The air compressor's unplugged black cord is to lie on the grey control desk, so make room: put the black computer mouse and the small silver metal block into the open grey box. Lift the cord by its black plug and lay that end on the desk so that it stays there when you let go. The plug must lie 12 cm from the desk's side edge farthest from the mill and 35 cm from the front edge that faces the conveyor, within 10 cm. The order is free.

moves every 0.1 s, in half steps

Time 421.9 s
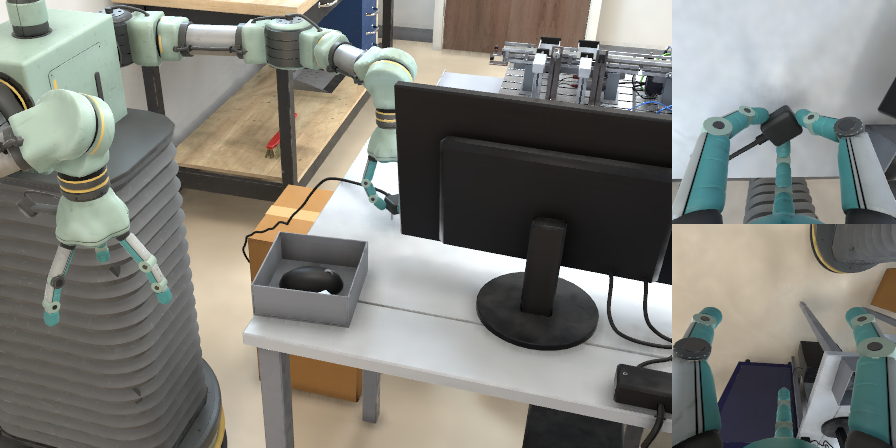C532 R424660461501600501569499573142t500418647i571541647m429541647e357620447 L529689562506599485536484408035t500523646i524485646m478486646e480633625

L497510501
L497510503
L497508503
hold
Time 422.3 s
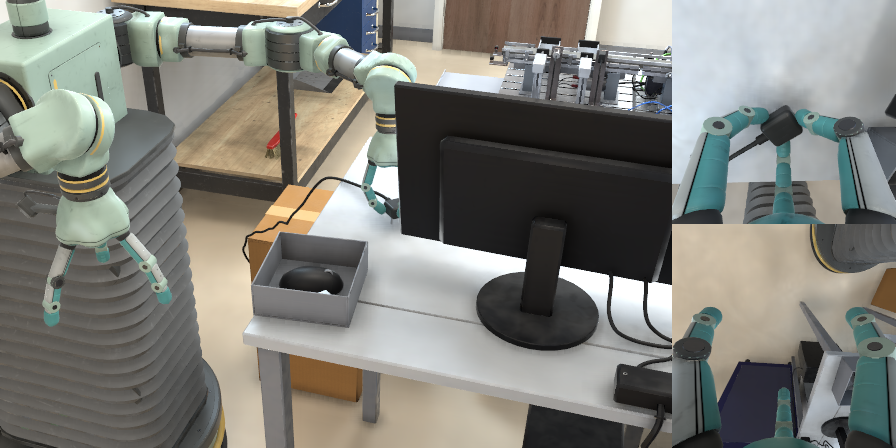C532 R424660461501600501569499573142t500418647i571541647m429541647e357620447 L529691562506599485536484408035t500523646i524485646m478486646e480634625

hold
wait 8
Lt501490496i476511488m524507489
hold
hold
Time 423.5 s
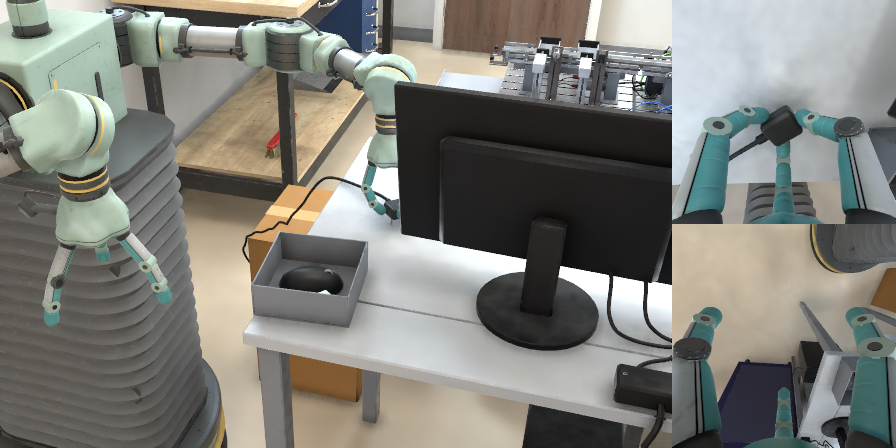C532 R424660461500600501569499573142t500418647i571541647m429541647e357620447 L529691562506599485536484408035t500523646i524485646m478486646e480634625

L499498502t500492497i480509491m519507492
Lt500497499i492503497m508502497
Lt500501500i501500500m499500500
Lt500502500i501499500m498499500
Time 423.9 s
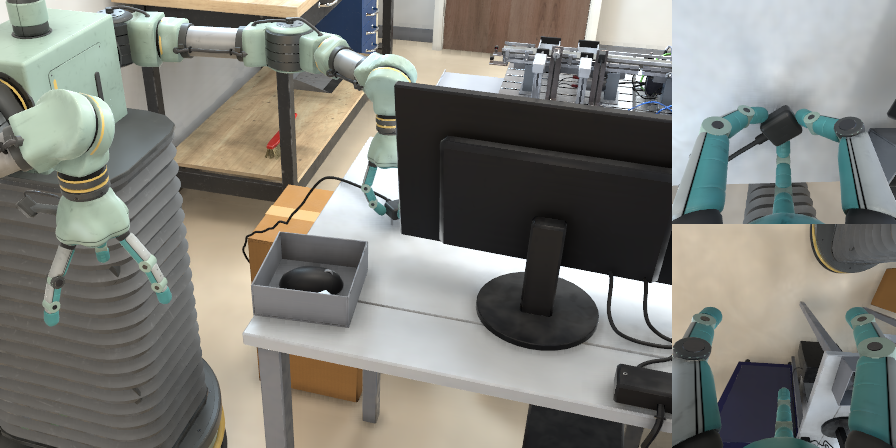C532 R424660461501600501569499573142t500418647i571541647m429541647e357620447 L529691562506599485536484408038t500524647i525485647m477486647e480634625

L497498503t500503500i502499500m498499500
Lt500504500i503498500m497498500
Lt500512500i509495500m491494500
Li507496500m492495500
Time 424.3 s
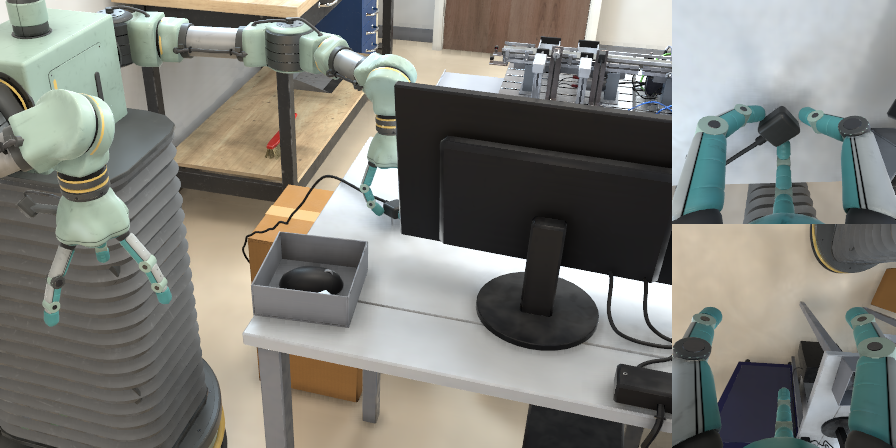C532 R424660461500600501569499573142t500418647i571541647m429541647e357620447 L529691562506599485536484408048t500530647i529482647m473483647e480634625

Lt500508500i504499500m495497500
Lm498500500
hold
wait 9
L497492503t500507500i506496500m494496500
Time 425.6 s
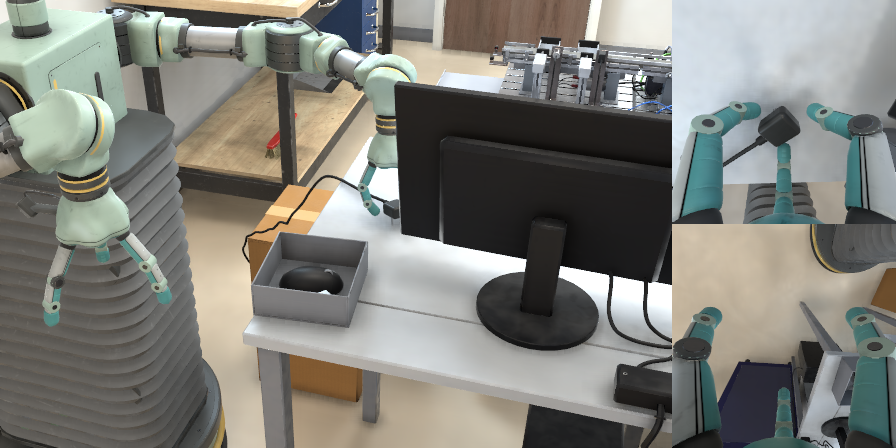C532 R424660461501600501569499573142t500418647i571541647m429541647e357620447 L529691562506599485536484408060t500538647i534481647m467481647e480634625

L498488505t500516500i513492500m486492500
L497478507t500523500i519488500m480488500
L495472511t500523500i522487500m477487500
L492460512t500526499i524486499m476486499
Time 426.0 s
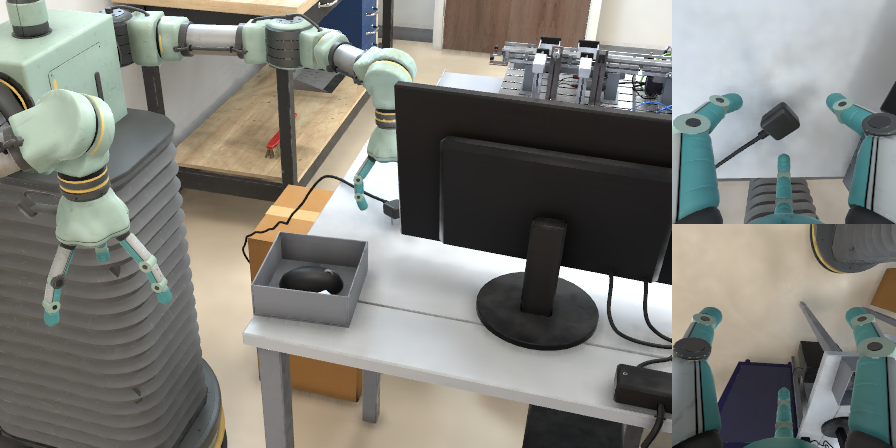C532 R424660461500600501569499573142t500418647i571541647m429541647e357620447 L529688563506599485536484408113t500564647i555468648m444468648e480633625

L492450514t500520500i519489499m481489499
L492438518
L489434524500498500500t500505500
L489432534500496500500t500502500
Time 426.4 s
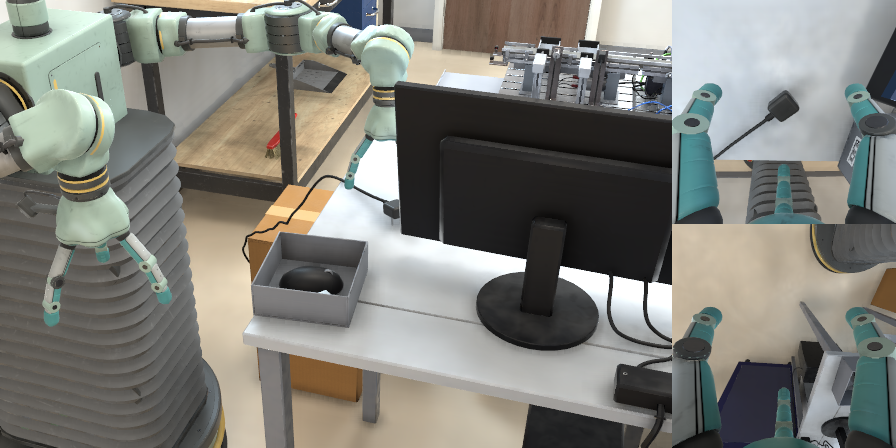C532 R424660461501600501569499573142t500418647i571541647m429541647e357620447 L528678566506599485536484408142t500581647i571459647m429459646e480627629

L484438545500494500500
L481446557502492501500
L476456568501492503500
L475462574501490503500e498486567
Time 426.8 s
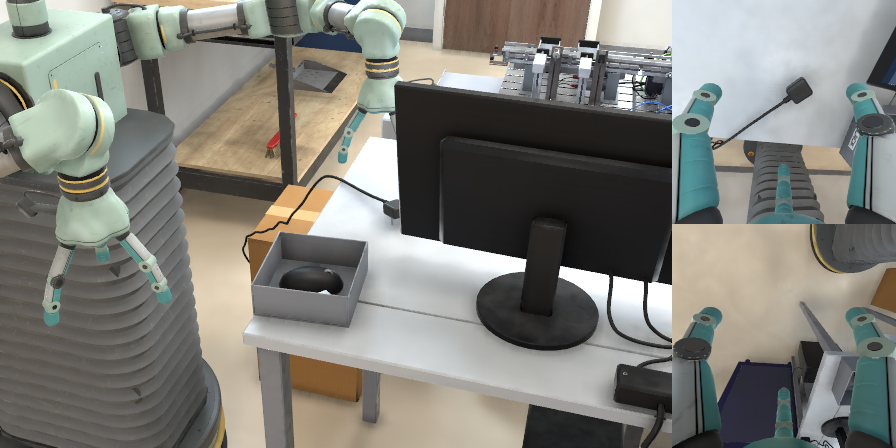C532 R424660461501600501569499573142t500418647i571541647m429541647e357620447 L525669576506599486540485410142t500582647i571459647m429459646e480621639

L475466579501488503500e497490571
L475466579504488502500e495492566
L474466578504488502500e490486566
L472466577504488502500
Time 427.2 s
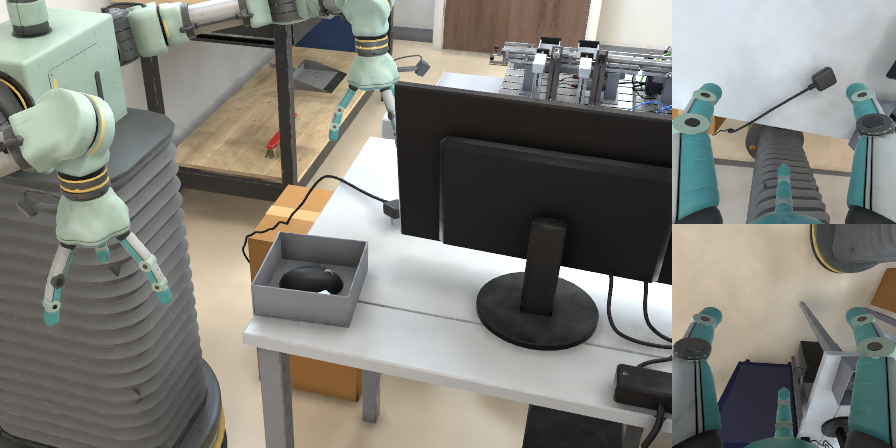C532 R424660461500600501569499573142t500418647i571541647m429541647e357620447 L521663589507599488547487413142t500582647i571459647m429459646e479619652

L473468580501488503500
L474468578501488503500
L474468578501488503500
L474468578504488502500
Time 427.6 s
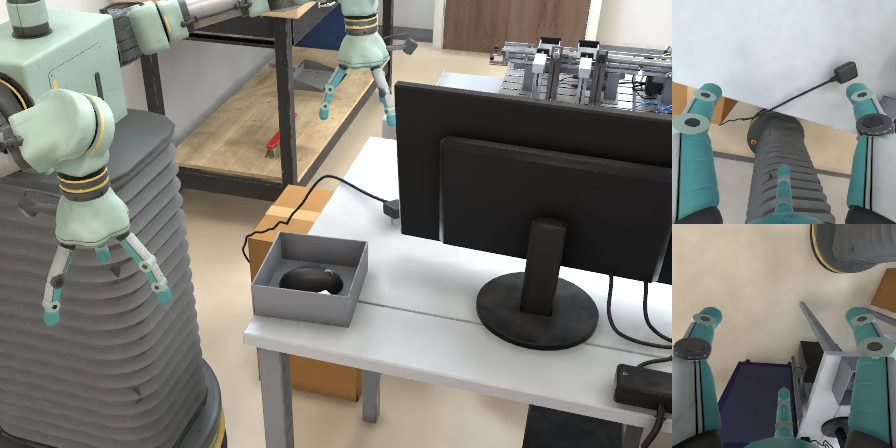C532 R424660461501600501569499573142t500418647i571541647m429541647e357620447 L516658602506599489553488416142t500582647i571459647m429459646e476616665

L474466578504488502500
L474466578504488502500
L474468578501488503500
L473470575501490503500
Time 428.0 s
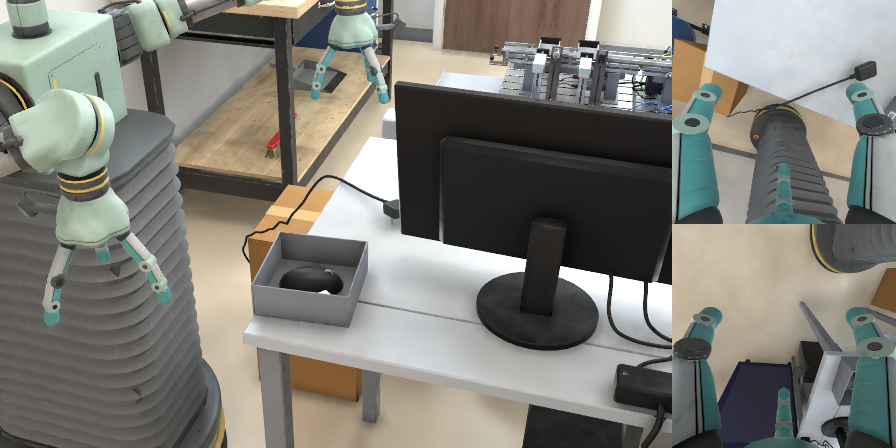C532 R424660461501600501569499573142t500418647i571541647m429541647e357620447 L512653616506599491559489420142t500582647i571459647m429459646e471613676

L475470570501490503500
L478474563502490501500
L482476555502492501500
L484480545502494501500
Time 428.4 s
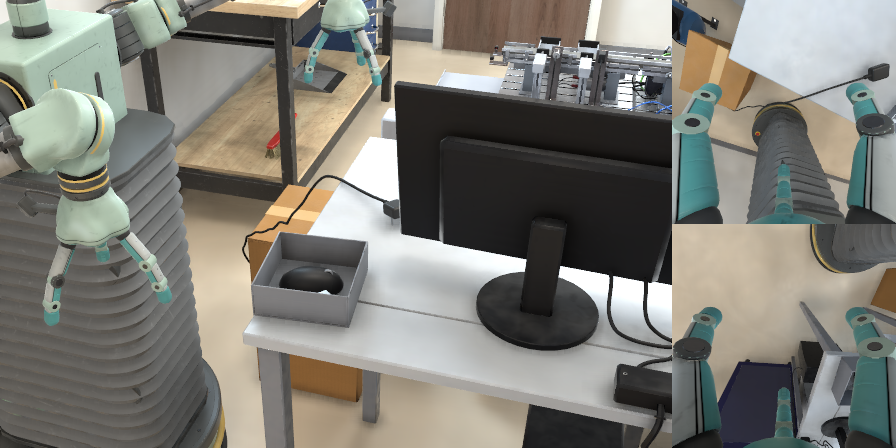C532 R424660461500600501569499573142t500418647i571541647m429541647e357620447 L509648627506600492564490424142t500582647i571459647m429459646e466611685

L486484535502494501500
L490488526
L494492517
L496494509
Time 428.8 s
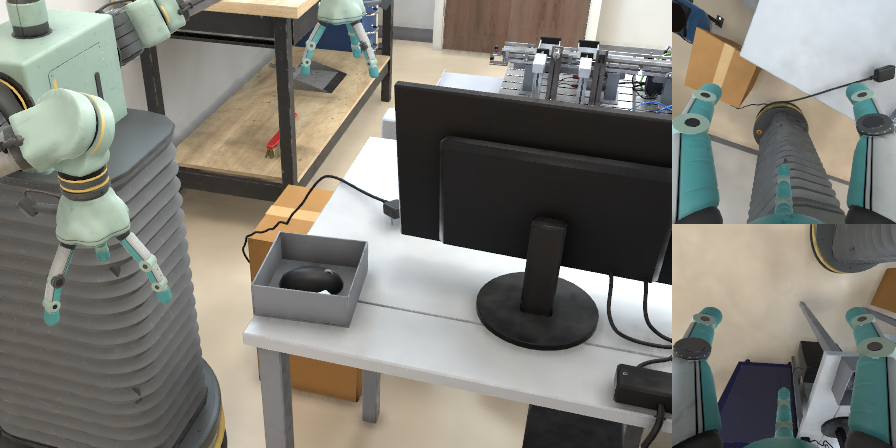C532 R424660461500600501569499573142t500418647i571541647m429541647e357620447 L508647631506600493566491425142t500582647i571459647m429459646e464610688

hold
hold
hold
hold
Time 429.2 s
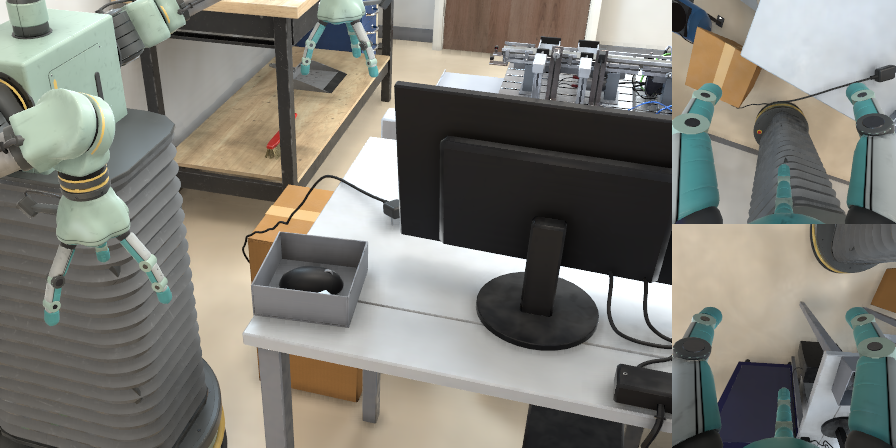C532 R424660461500600501569499573142t500418647i571541647m429541647e357620447 L507647631506600493566491425142t500582647i571459647m429459646e463610689

hold
hold
hold
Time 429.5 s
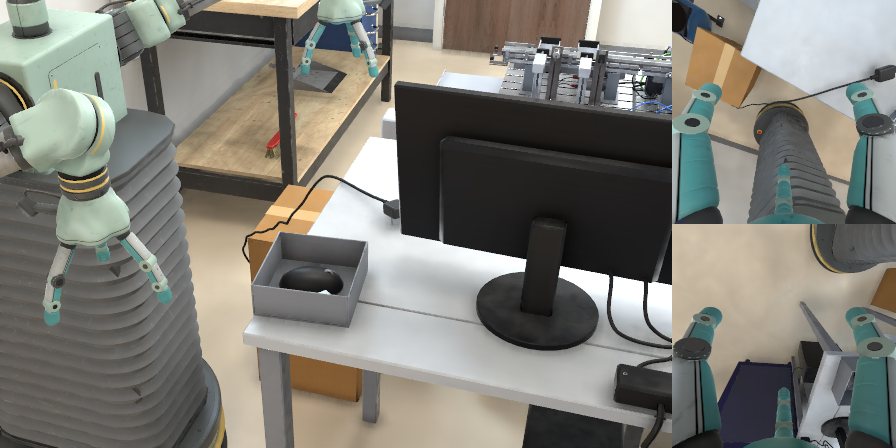C532 R424660461500600501569499573142t500418647i571541647m429541647e357620448 L507647631506600493566491425142t500582647i571459647m429459646e463610689

hold
hold
hold
hold
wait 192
done
